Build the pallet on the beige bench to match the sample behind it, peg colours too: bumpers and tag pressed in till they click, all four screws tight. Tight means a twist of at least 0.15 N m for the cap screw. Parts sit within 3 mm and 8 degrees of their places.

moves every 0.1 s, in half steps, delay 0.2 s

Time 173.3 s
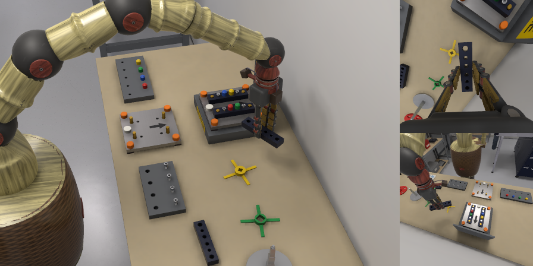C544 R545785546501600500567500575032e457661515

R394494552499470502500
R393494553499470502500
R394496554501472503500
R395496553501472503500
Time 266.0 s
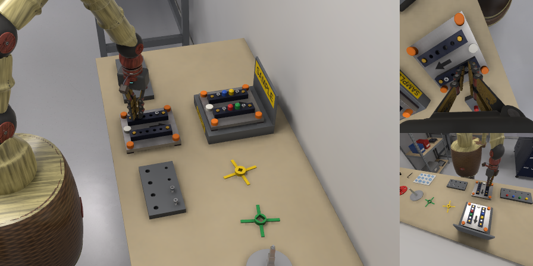C544 R450811589500600500410500543010e417653543

R497494498502624501500
R497494498500624500500
R497494498502624501500
R498494499502624501500
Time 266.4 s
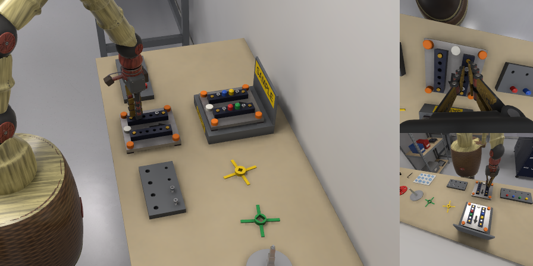C544 R450811589500600500476500597010e417653543

R498494499502624501500
R498494499502624501500
R498494499502626501500
R498494499502626501500
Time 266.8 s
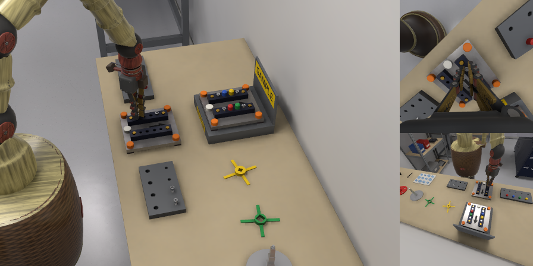C544 R450811589500600500559500581010e417653543

R498494499500626500500
R498494499500624500500
R498494499500618500500
R499494497501578498500
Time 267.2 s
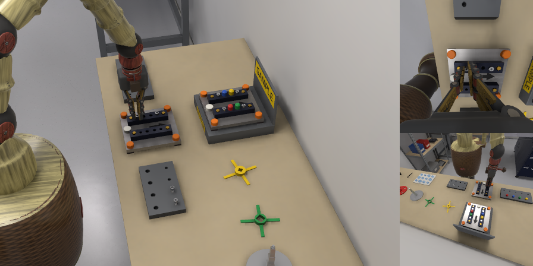C544 R450811589500600499600500506009e417653543

hold
R497494494500506500500
hold
hold
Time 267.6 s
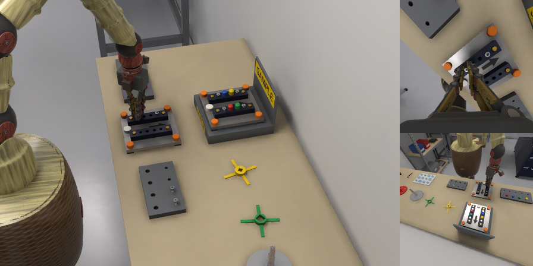C544 R450811590500600500592500461010e417653543

R497494494500498500510
R497494494500498500507
hold
hold
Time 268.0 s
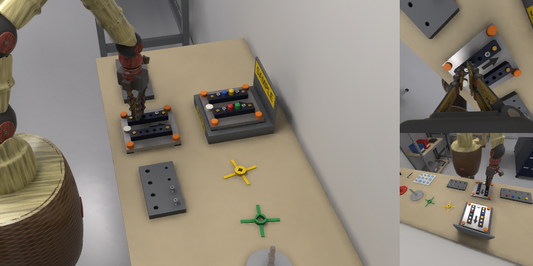C544 R450811590500600500592500461010e417653543

hold
R497496494
R498496499
R500488500
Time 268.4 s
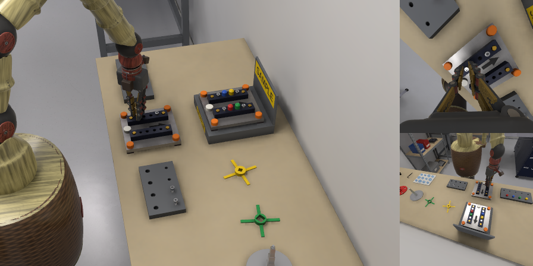C544 R450810589500600500592500461018e417652543

R500478496500496500506
R506468478500480500500
R514464455500456500500
R529470427500428500500
